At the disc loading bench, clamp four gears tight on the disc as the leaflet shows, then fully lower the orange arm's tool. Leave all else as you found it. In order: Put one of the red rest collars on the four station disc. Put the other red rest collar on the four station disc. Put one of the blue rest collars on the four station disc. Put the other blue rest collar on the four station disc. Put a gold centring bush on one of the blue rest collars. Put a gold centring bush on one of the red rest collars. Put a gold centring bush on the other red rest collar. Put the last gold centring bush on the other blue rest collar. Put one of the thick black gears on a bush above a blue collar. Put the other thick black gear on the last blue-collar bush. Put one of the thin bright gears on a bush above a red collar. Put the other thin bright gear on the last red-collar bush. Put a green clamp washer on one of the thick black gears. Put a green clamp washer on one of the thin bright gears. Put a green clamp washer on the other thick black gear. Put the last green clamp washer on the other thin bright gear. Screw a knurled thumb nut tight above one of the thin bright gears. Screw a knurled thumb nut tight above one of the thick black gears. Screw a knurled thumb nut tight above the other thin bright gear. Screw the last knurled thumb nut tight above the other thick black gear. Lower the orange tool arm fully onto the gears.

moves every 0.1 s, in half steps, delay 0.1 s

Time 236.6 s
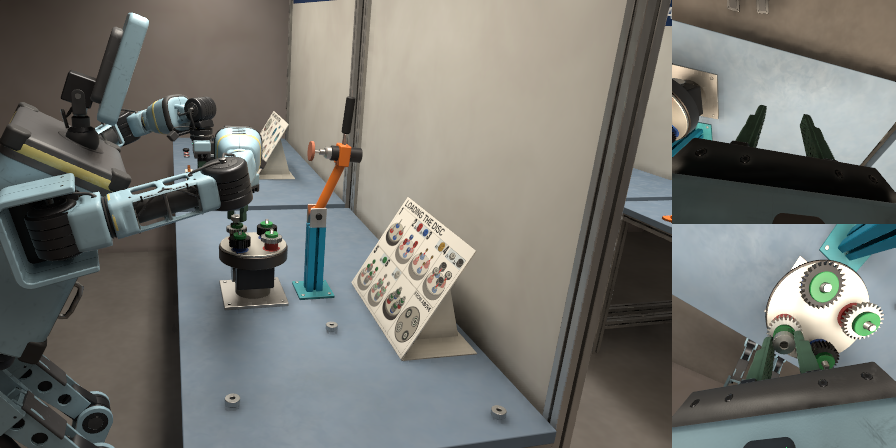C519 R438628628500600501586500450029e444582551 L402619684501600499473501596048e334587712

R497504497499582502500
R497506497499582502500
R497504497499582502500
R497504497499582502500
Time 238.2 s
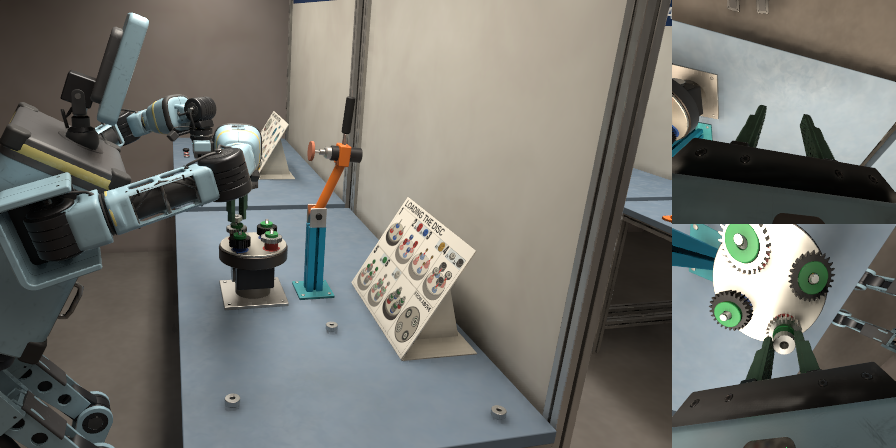C519 R438628627500600501438500422029e444577550 L402619684501600499473501596048e334587712

hold
hold
R498504499499500502500
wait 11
R498504499498504500500
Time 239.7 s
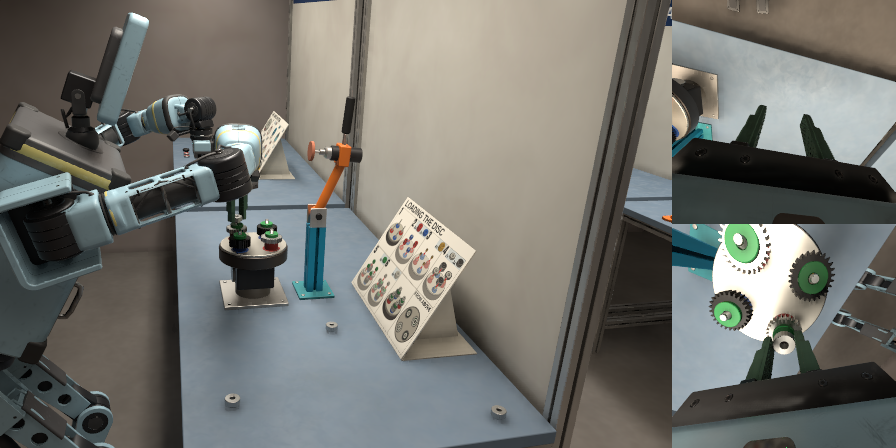C519 R438628627500600501438500422029e444577550 L402619684501600499473501596048e334587712

R498504499498516500500
R498504499499528502500
R498504499499532502500
R498504499498532500500
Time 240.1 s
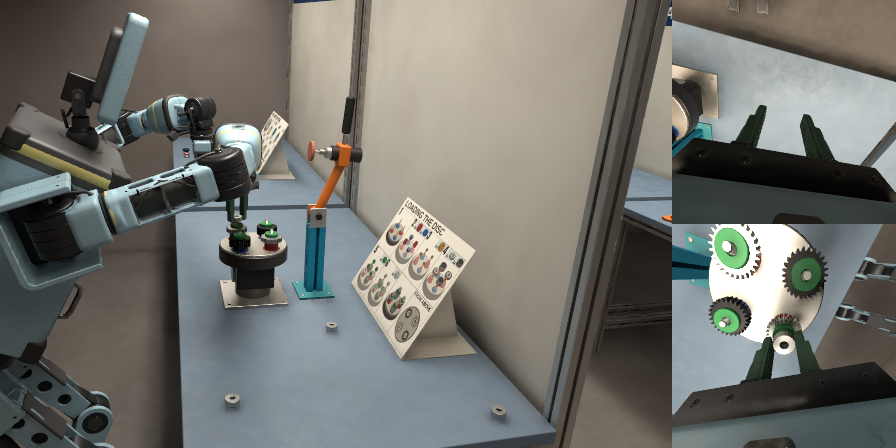C519 R438628627499600500428500431029e443577550 L402619684501600499473501596048e334587712

R498504500498532500500
R498504500499530502500
R498504500500530502500
R498504499500532500500 L500500500
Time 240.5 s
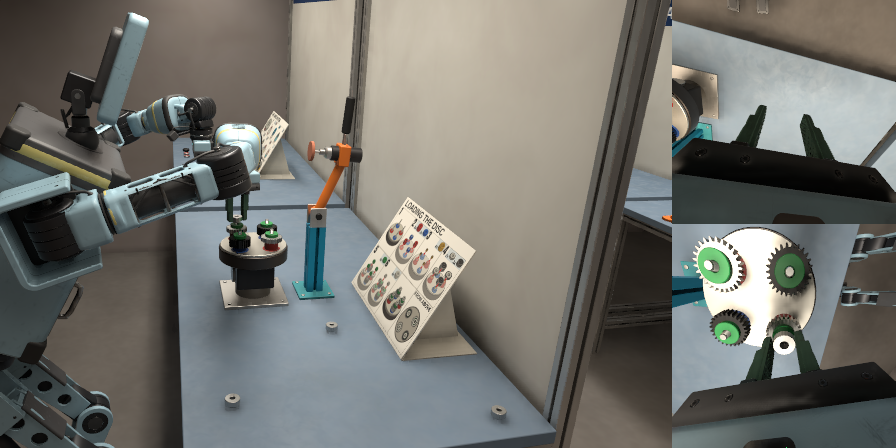C519 R438628627499600500414499449029e443576550 L402619684501600499473501596048e334587712

R498504499498528500500
hold
hold
R500500500500500500516
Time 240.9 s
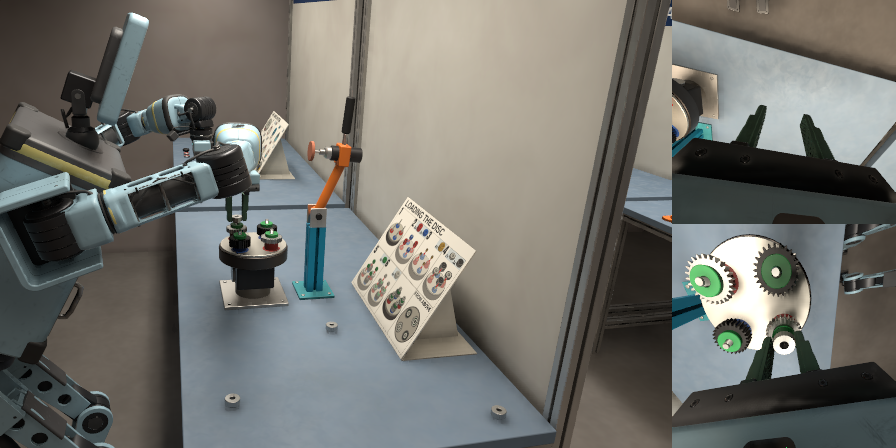C519 R437628627499600500407499463029e443575550 L402619684501600499473501596048e334587712

hold
hold
hold
hold
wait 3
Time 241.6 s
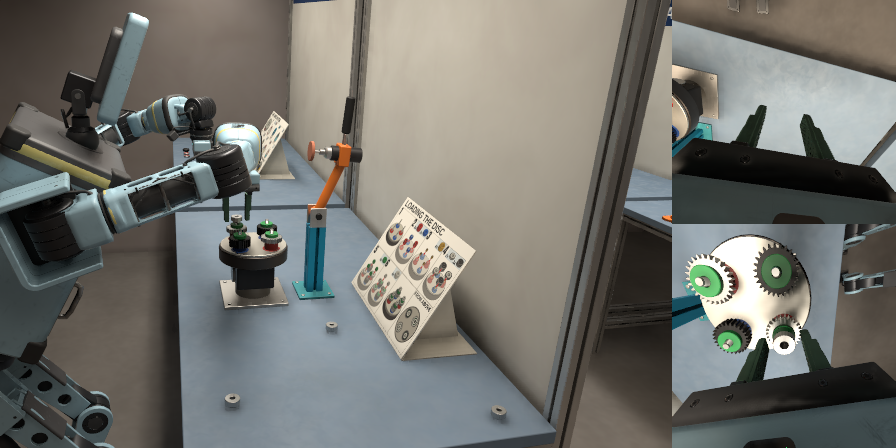C519 R437628627499600500407499463045e443575550 L402619684501600499473501596048e334587712

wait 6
R500500500500490500500
R500500500500466500500
R500500500500446500500
R502500500500440500500
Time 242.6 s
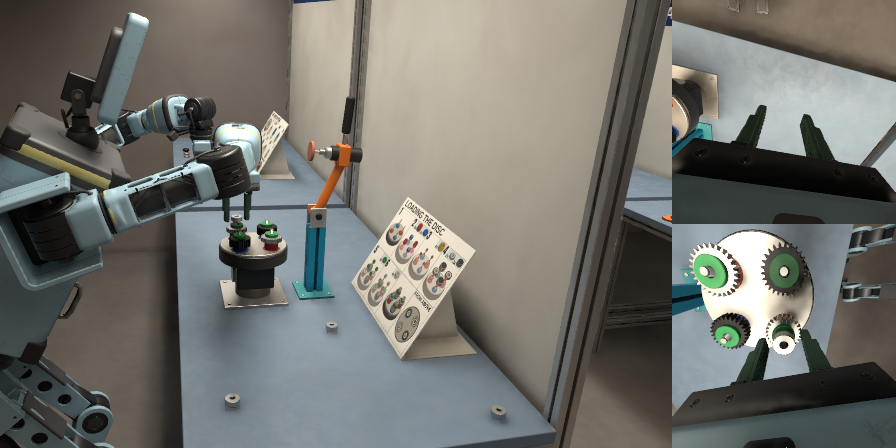C519 R437628627499600500415499448045e443576550 L402619684501600499473501596048e334587712

R500500500500438500500
R500500500500438500500
R500500500500438500500
R500500502500438500500
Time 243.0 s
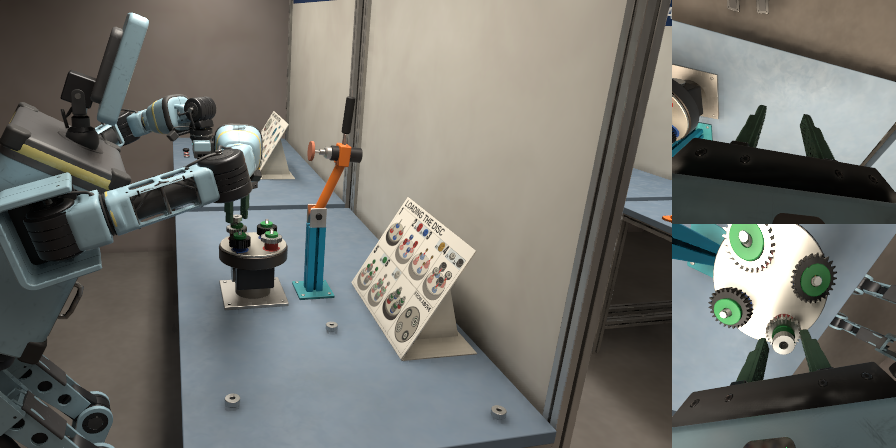C519 R438628627499600500447499415045e444578550 L402619684501600499473501596048e334587712

R500500502502438500500
R500500500502438500500
R500500498500438500500
R500500500500438500500
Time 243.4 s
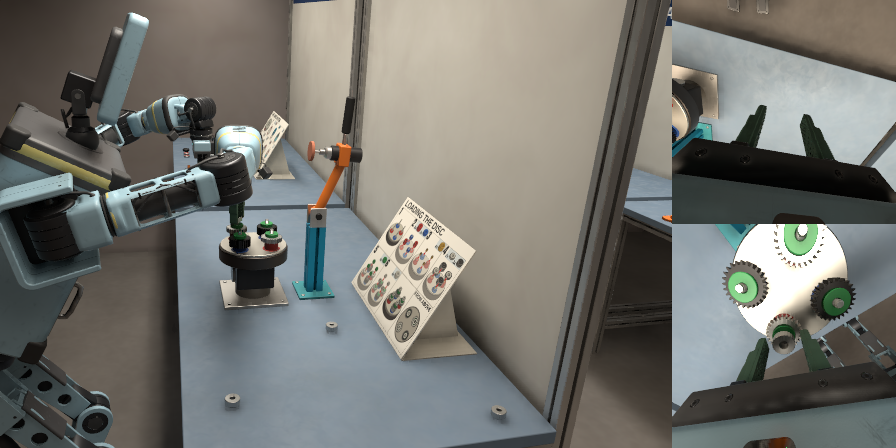C519 R438628627499600500491500400045e444579550 L402619684501600499473501596048e334587712

R498500500500438500500
R500500500500440500500
R500500500500438500500
R500500500500438500500
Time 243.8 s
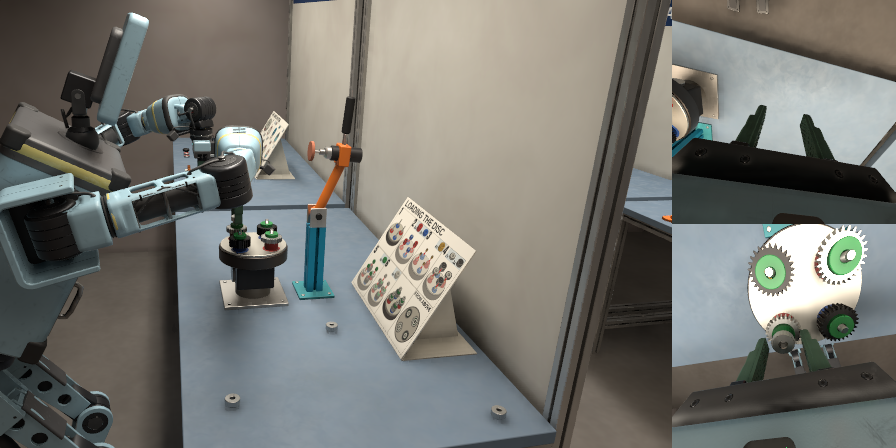C519 R438628627499600500536500407045e444581551 L402619684501600499473501596048e334587712

R500502500500438500500
R500502500500438500500
R500500500500438500500
R500500500502440500500
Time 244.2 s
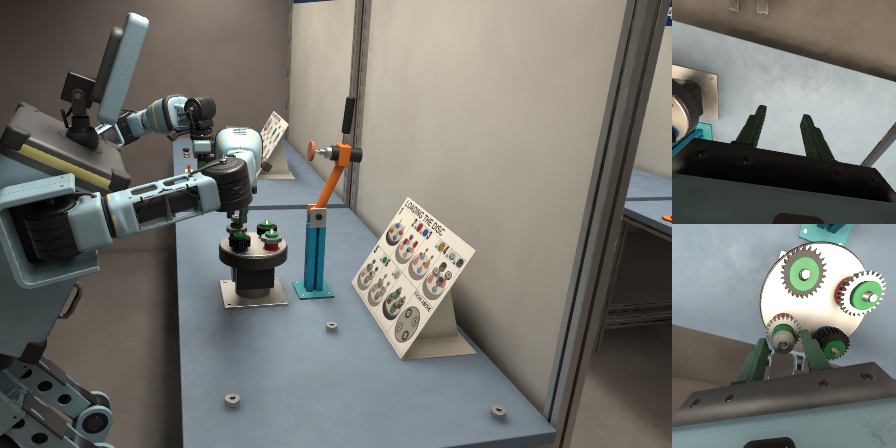C519 R438628627499600499575500433045e444582551 L402619684501600499473501596048e334587712

R500500500502438500500
R500500500500438500500
R500500500500438500500
R500500500500438500500
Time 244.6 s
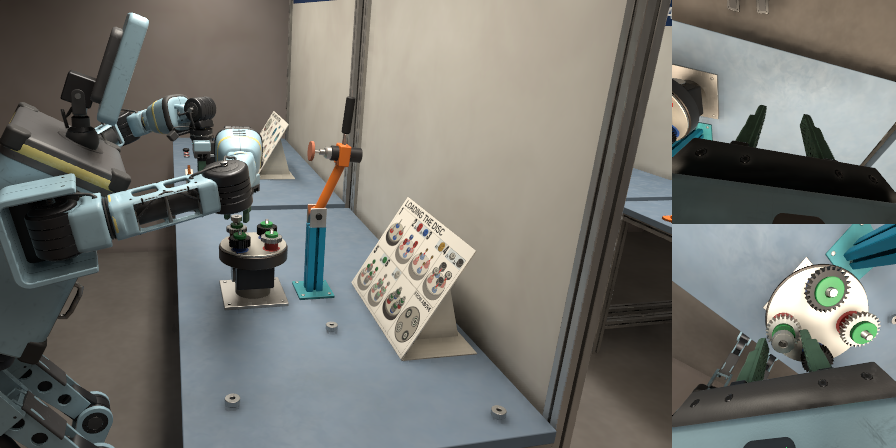C519 R438628627500600500596500474045e445584551 L402619684501600499473501596048e334587712

R502500500500438500500
R502500501500438500500
R500500502500440500500
R500500500500448500500
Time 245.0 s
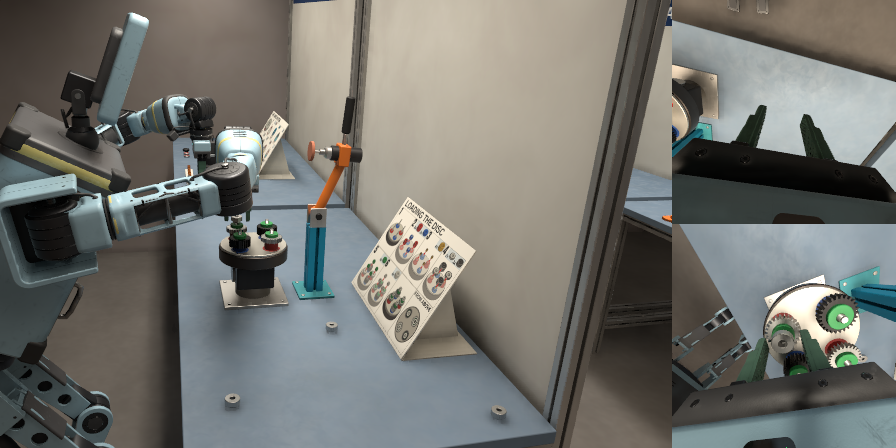C519 R438628627500600500598500520045e445585551 L402619684501600499473501596048e334587712

R500500500500472500500
R500500500500492500500
hold
R500500498
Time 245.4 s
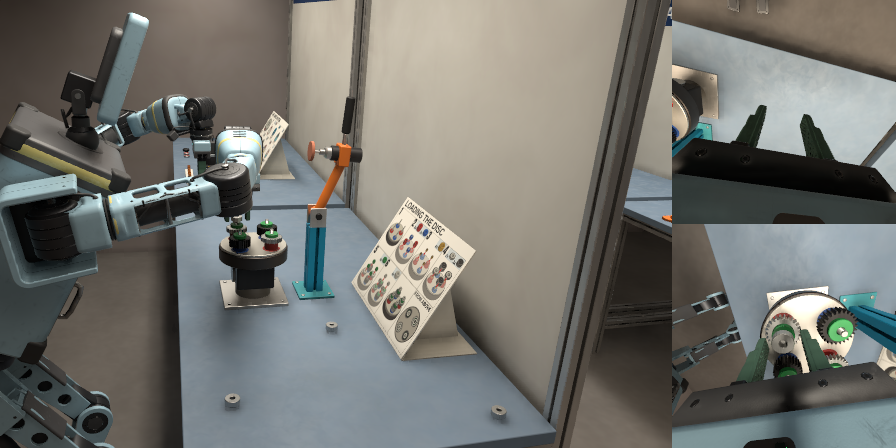C519 R438628627500600500593500538045e445585552 L402619684501600499473501596048e334587712

hold
hold
hold
R500500500500500500495
hold
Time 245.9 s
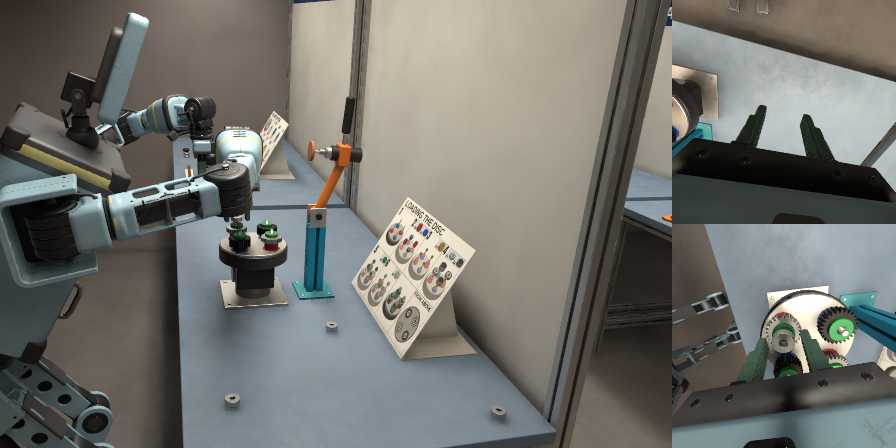C519 R438628627500600500593500537045e445585551 L402619684501600499473501596048e334587712

R500500500500500500495
R500500500500500500495
R500500500500500500495
R500500500500500500495
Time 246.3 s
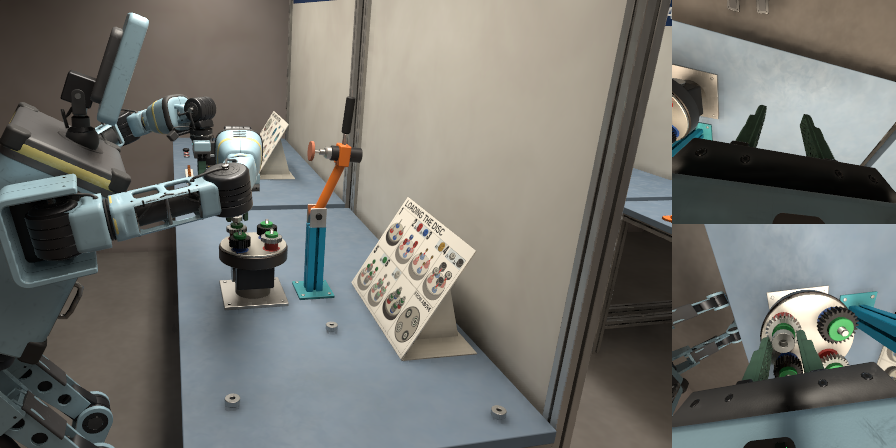C519 R438628627500600500593500537032e445585551 L402619684501600499473501596048e334587712

R500500500500500500495
R500500500500500500495
hold
R500500500500500500495
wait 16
R500500500500512500500
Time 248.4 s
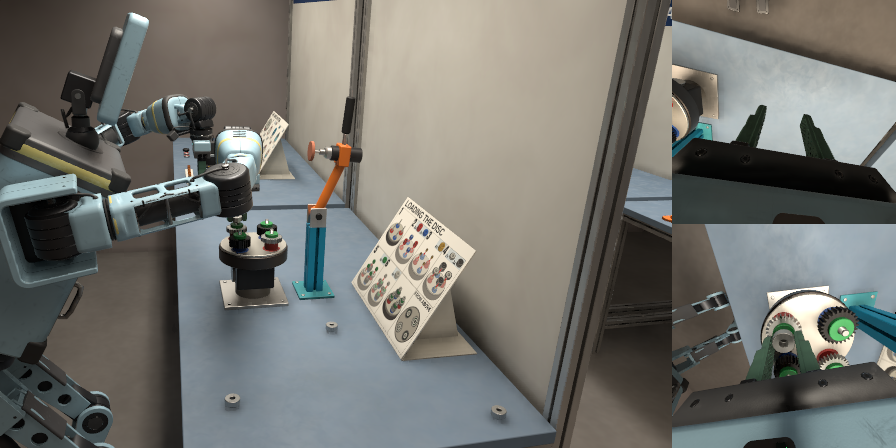C519 R438628627500600500593500537029e445585551 L402619684501600499473501596048e334587712

R500500500500544500500
R500500500500570500500
R500500500500578500500
R502500501500578500500
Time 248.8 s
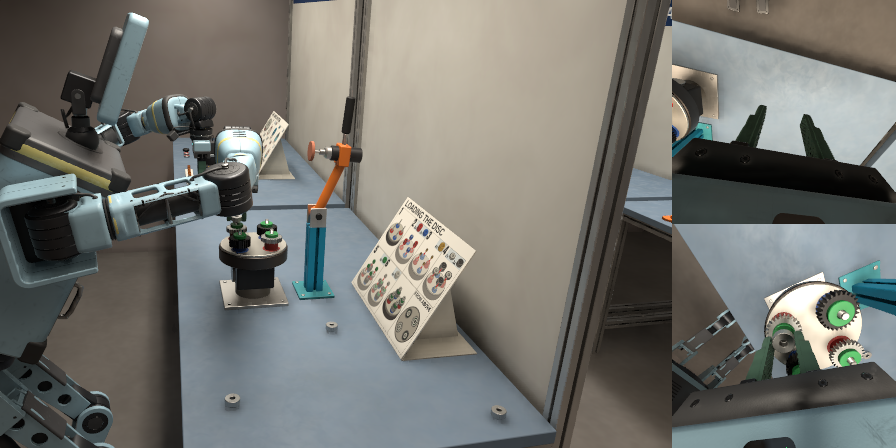C519 R437628627500600500600500502029e445585551 L402619684501600499473501596048e334587712

R502500501500580500500
R502500501500582500500
R500500500500580500500
R500500500500580500500
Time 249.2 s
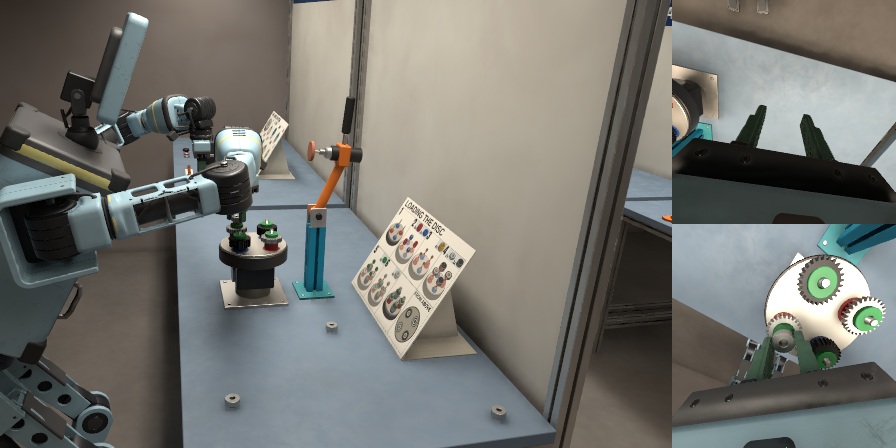C519 R437628627500600500584500446029e445584551 L402619684501600499473501596048e334587712

R500500500500580500500
R500500502500580500500
R500500502498580500500
R500500502500580500500
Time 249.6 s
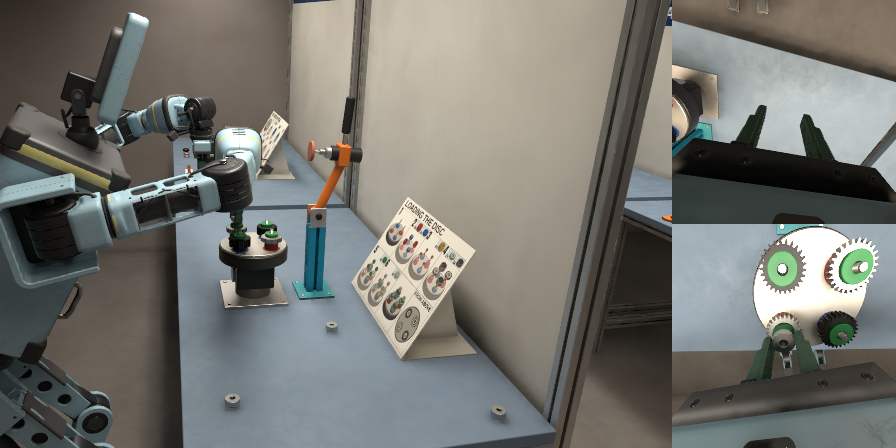C519 R437628627499600500539500408029e445583551 L402619684501600499473501596048e334587712

R500500502500580500500
R500500500500580500500
R500500500500580500500
R500500500498580500500
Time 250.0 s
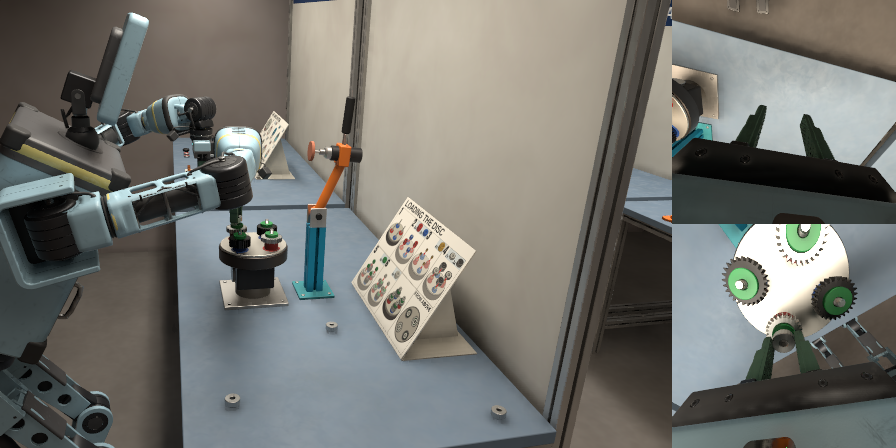C519 R437628628499600500480500402029e444581551 L402619684501600499473501596048e334587712

R500500500498580500500
R500500500498580500500
R500500500498580500500
R500500500500580500500
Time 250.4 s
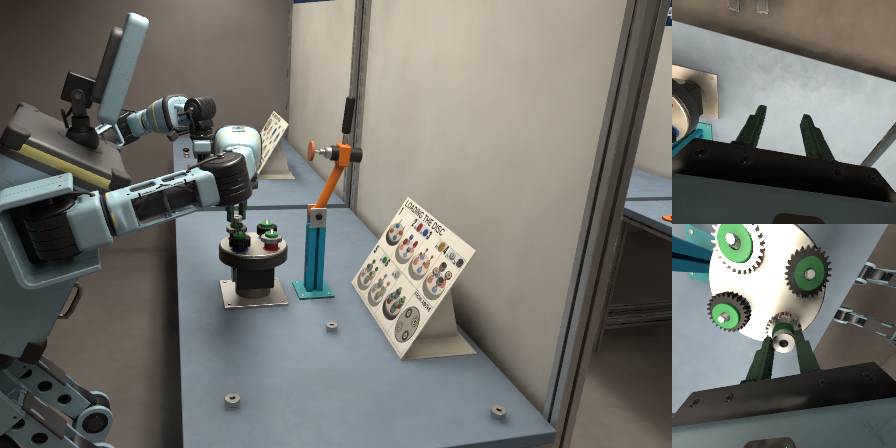C519 R437628628499600500428500430029e444580551 L402619684501600499473501596048e334587712

R500500500500568500500
R500500500498536500500
hold
hold
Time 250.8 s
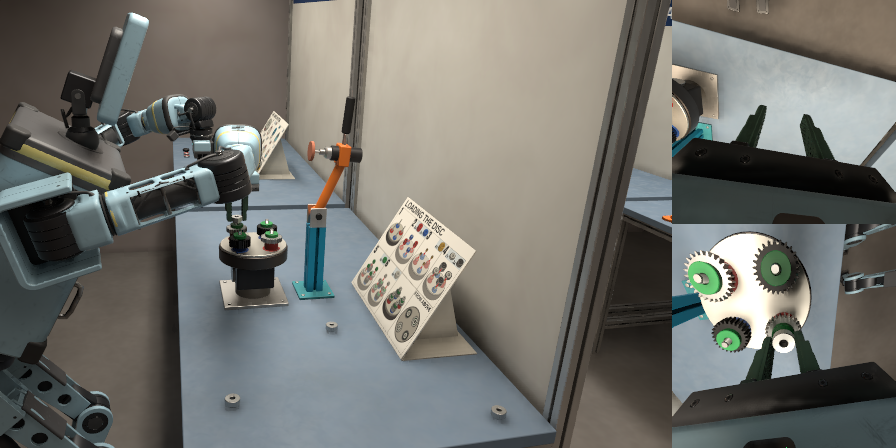C519 R437628628500600500407500463029e443578551 L402619684501600499473501596048e334587712

R500500500500500500516
hold
hold
hold
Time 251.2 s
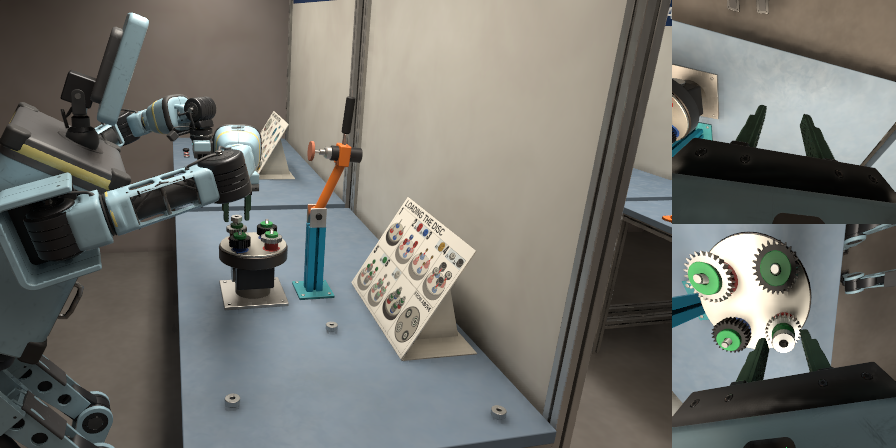C519 R437628628500600500407500463045e443578551 L402619684501600499473501596048e334587712

hold
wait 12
R500500500500490500500
R500500500500466500500
R500500500500446500500
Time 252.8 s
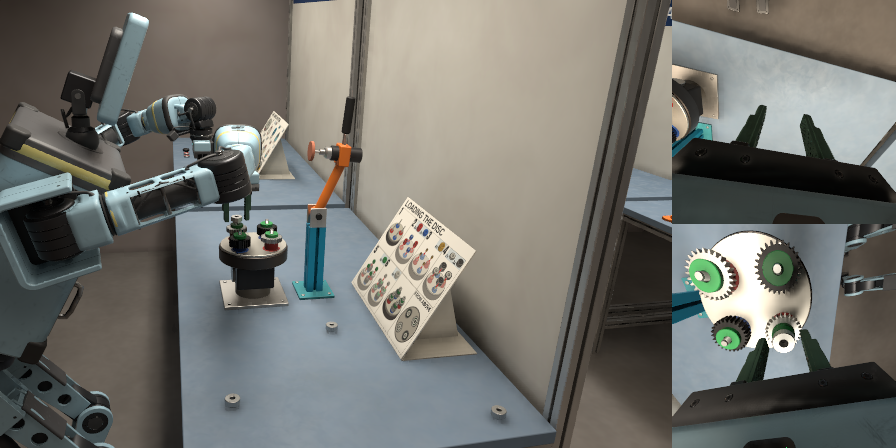C519 R437628628500600500410500457045e443578551 L402619684501600499473501596048e334587712

R501500498500440500500
R501500498500438500500
R502500500500438500500
R500500500500438500500
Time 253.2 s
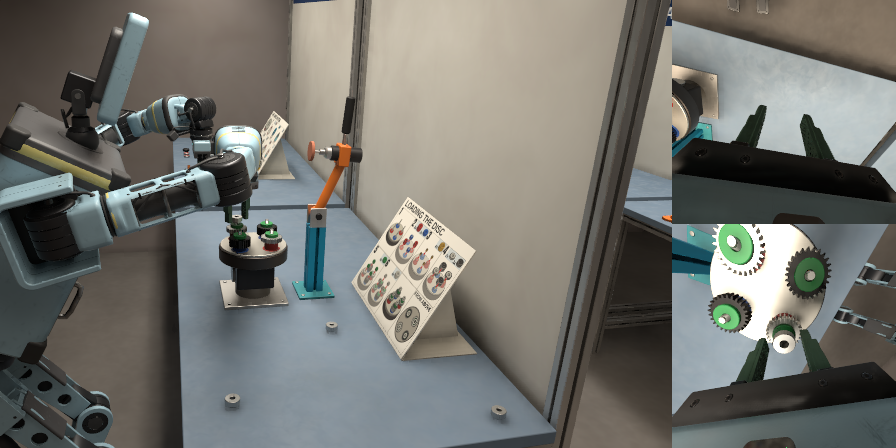C519 R437628628500600500438500422045e444580551 L402619684501600499473501596048e334587712

R500500500500438500500
R500500500500440500500
R500500500502438500500
R500502498502438500500
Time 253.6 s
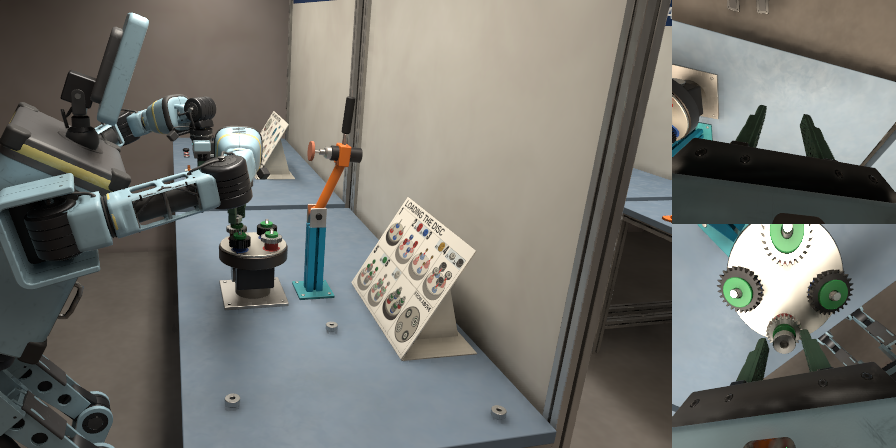C519 R437628628500600500479500402045e444581551 L402619684501600499473501596048e334587712

R500502498500438500500
R500500500500438500500
R500500502500438500500
R500500500500438500500
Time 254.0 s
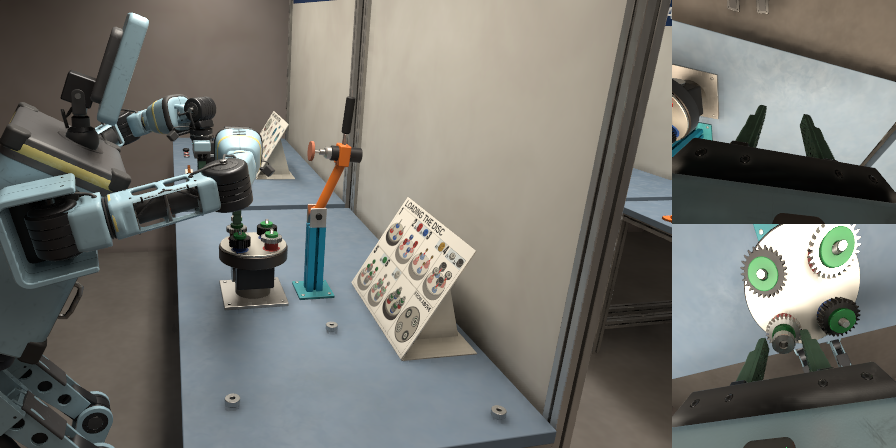C519 R437628627500600500526500403045e445583551 L402619684501600499473501596048e334587712

R500500500500440500500
R500500500500440500500
R500500500500438500500
R500500500500438500500
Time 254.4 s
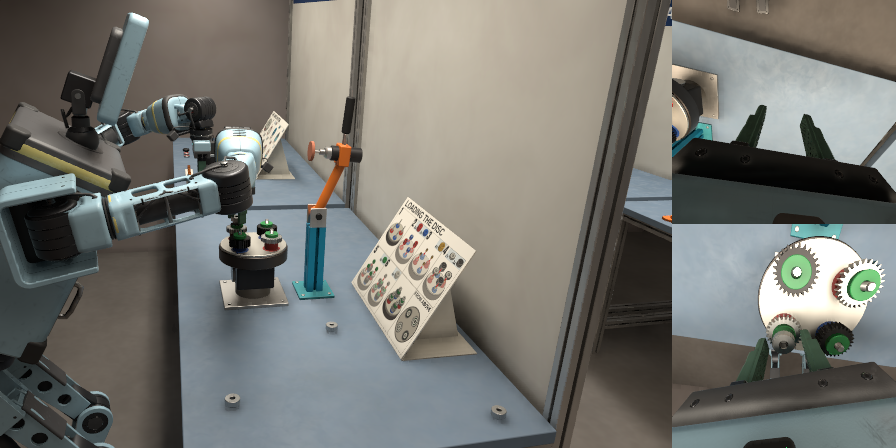C519 R437628627500600500566500425045e445584551 L402619684501600499473501596048e334587712

R500500500500438500500
R500500502500438500500
R499500502502438500500
R498500500502438500500
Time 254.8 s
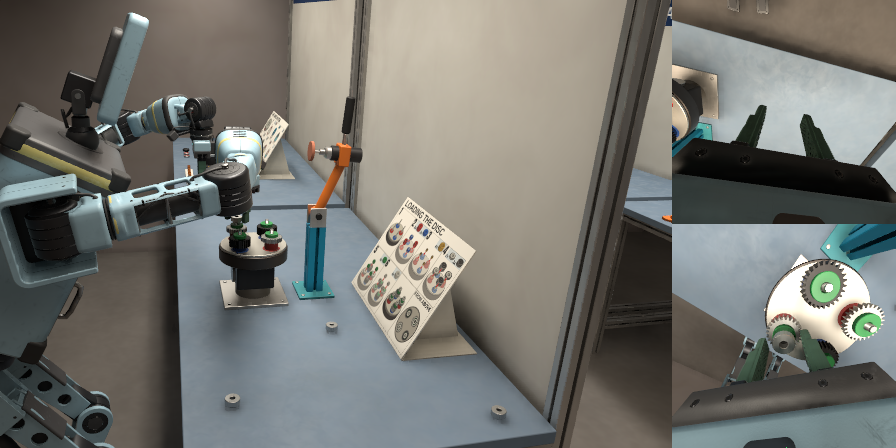C519 R438628628500600500593500463045e445585552 L402619684501600499473501596048e334587712

R500500498500438500500
R501500498500438500500
R500500500500438500500
R500500500500438500500
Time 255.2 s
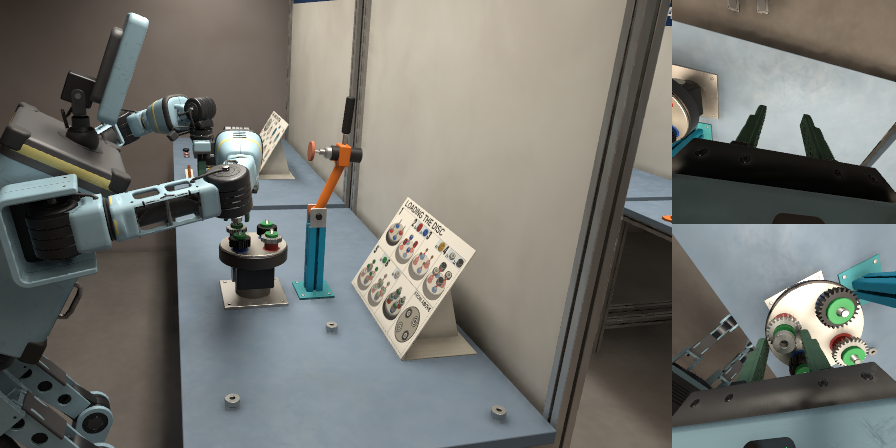C519 R437628627500600500600500509045e445586551 L402619684501600499473501596048e334587712

R500500500500448500500
R502500500500472500500
hold
hold
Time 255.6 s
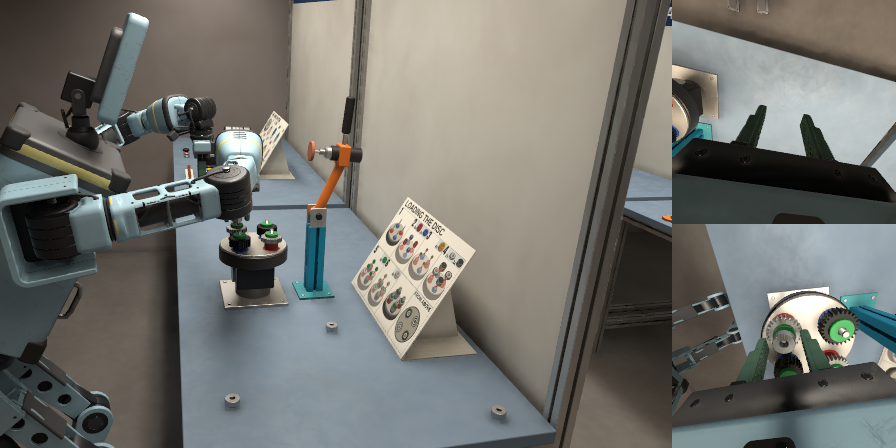C519 R438628627500600500593500538045e445587552 L402619684501600499473501596048e334587712

hold
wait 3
R498500500500500500495
hold
R500500500500500500495
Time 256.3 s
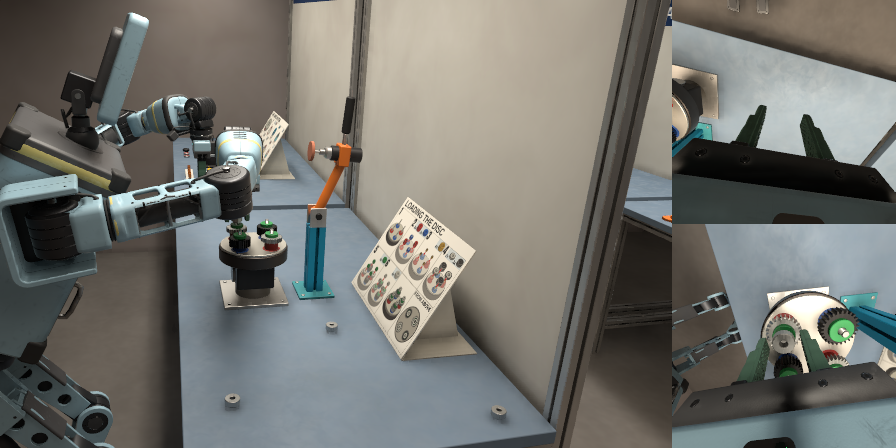C519 R438628627500600500593500537040e445587552 L402619684501600499473501596048e334587712

hold
R500500500500500500495
hold
R500500500500500500495
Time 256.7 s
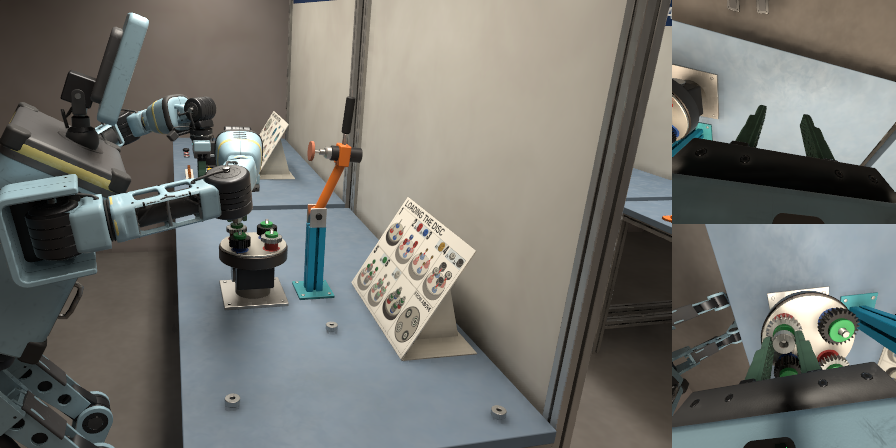C519 R437628627500600500593500538030e445587552 L402619684501600499473501596048e334587712

hold
hold
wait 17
R500500500500512500500
R500500500500544500500
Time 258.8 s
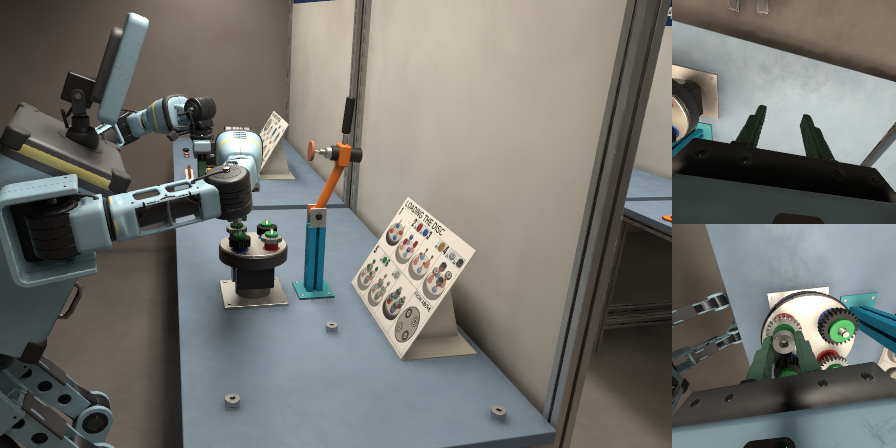C519 R437628627500600500593500537029e445587552 L402619684501600499473501596048e334587712

R500500500500570500500
R500500500500578500500
R500500500500580500500
R500500500500580500500
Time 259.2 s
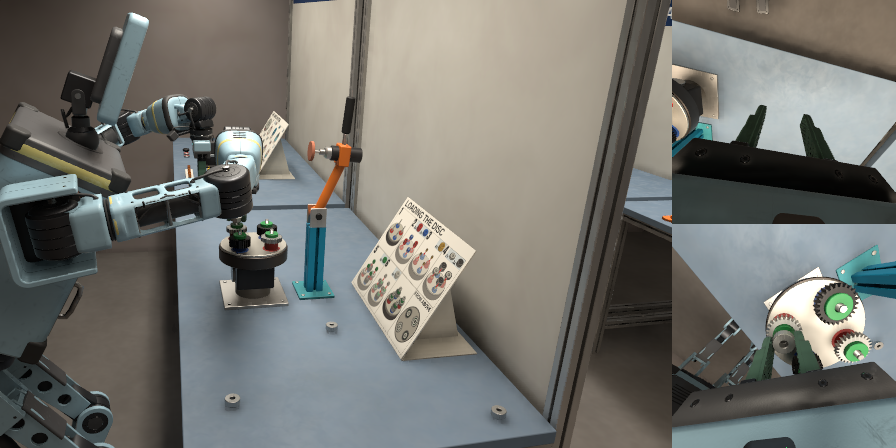C519 R437628627500600500599500488029e445586551 L402619684501600499473501596048e334587712

R500500500500580500500
R500500500500580500500
R500500500498580500500
R500500500498580500500
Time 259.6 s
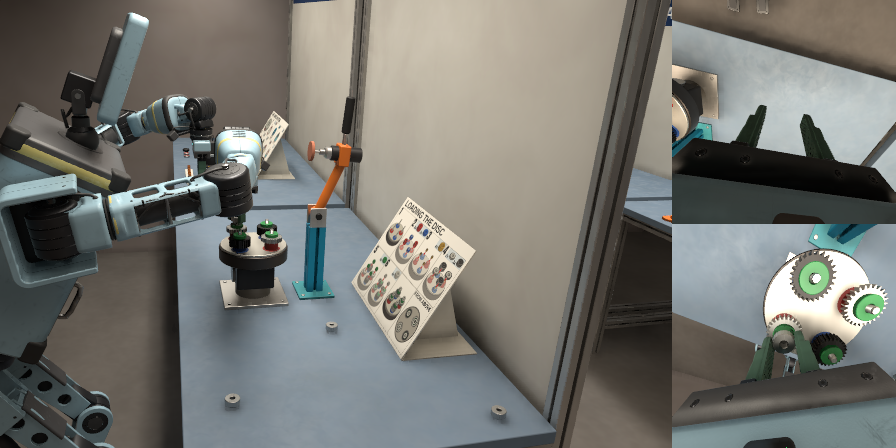C519 R437628627500600500575500434029e445585551 L402619684501600499473501596048e334587712

R500500500500580500500
R500500500500580500500
R500500500500580500500
R500500500500580500500
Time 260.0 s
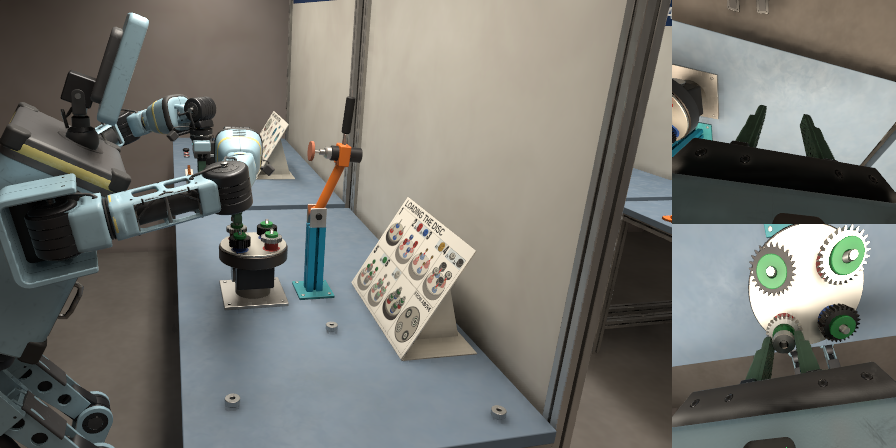C519 R437628627500600500525500403029e445584551 L402619684501600499473501596048e334587712

R500500500500580500500
R500500500500580500500
R500500500500580500500
R500500500498580500500
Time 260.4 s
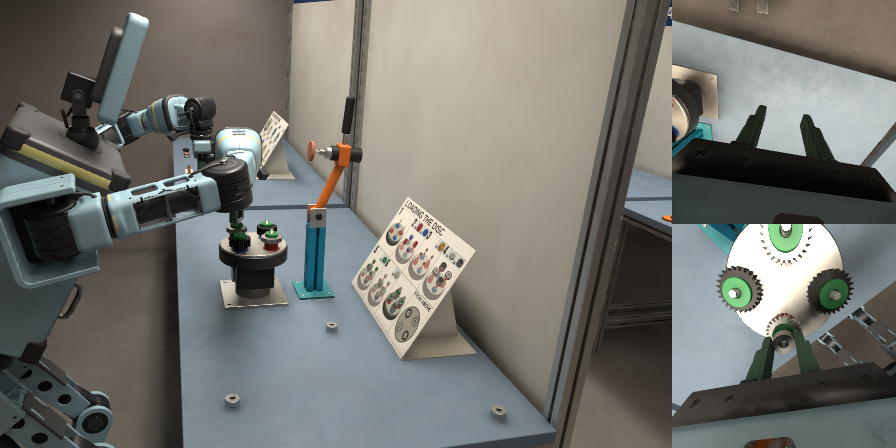C519 R437629627500600500466500406029e445583551 L402619684501600499473501596048e334587712

R500500500498580500500
R500500500500580500500
R500500500500580500500
R500500500500568500500
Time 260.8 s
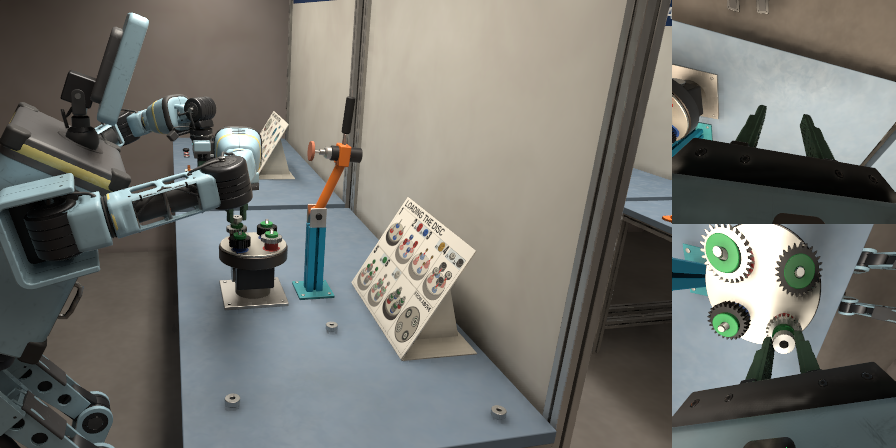C519 R437629628500600500419500442029e444581551 L402619684501600499473501596048e334587712

R500500500500536500500
hold
R500500500500502500500
hold
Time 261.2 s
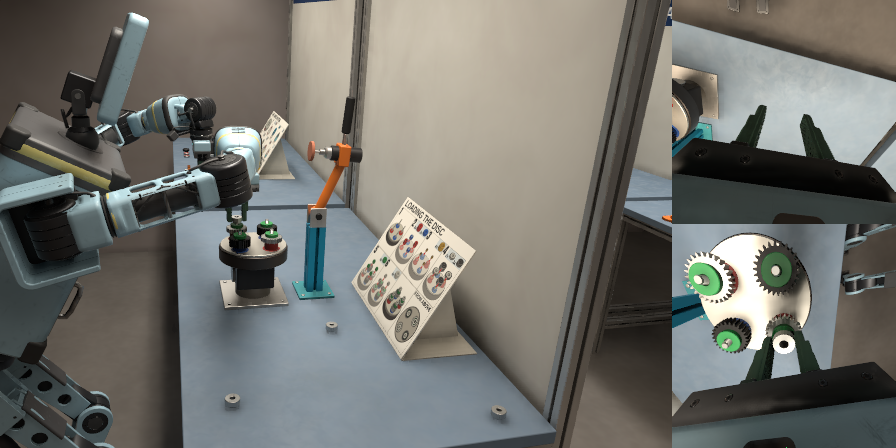C519 R437629628500600500407500462029e444580551 L402619684501600499473501596048e334587712

hold
R500500500500500500516
hold
hold
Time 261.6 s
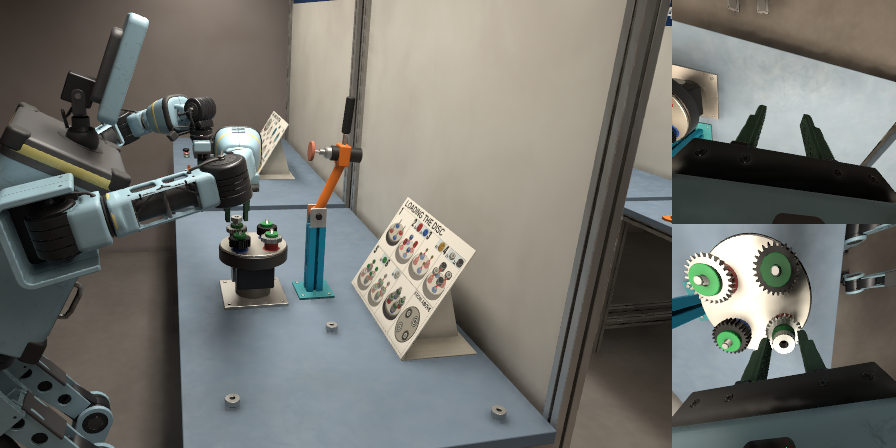C519 R437629628500600500407500463044e444580551 L402619684501600499473501596048e334587712

hold
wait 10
R500500500500490500500
R500500500500466500500
R500500500500446500500
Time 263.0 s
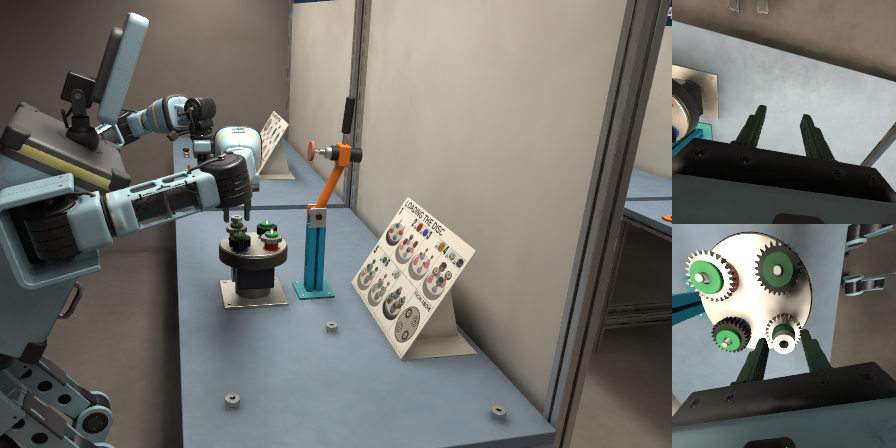C519 R437629628500600500410500457045e444580551 L402619684501600499473501596048e334587712

R500500500500440500500
R500500500500438500500
R500500500500438500500
R500500500500438500500
